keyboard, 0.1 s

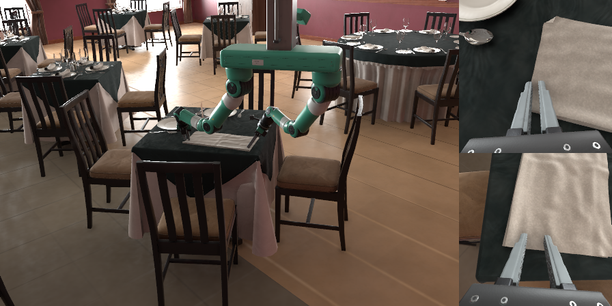R 79 994 2247, -52 84 17, 31 0 95, 30. L -291 993 2370, 3 84 54, 100 -1 -4, 10. Base. Camera 1757, -2 42 91, 100 4 0

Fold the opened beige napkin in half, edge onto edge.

L> r1 z3
